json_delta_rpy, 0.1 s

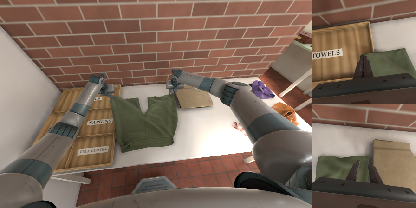R 807 -227 873, 36 -3 -93, -8 -100 0, 34. L 807 288 880, 37 0 -93, 0 -100 0, 4. Base. Head -7 51. Camera 134 -9 1565, 63 -7 -78, -11 -99 0

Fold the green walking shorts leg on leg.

{"right": {"position": {"x": -16.9, "y": 9.7, "z": 7.2}, "rotation": {"roll": 0.1, "pitch": 0.9, "yaw": 0.4}}, "left": {"grip": 0.00}}
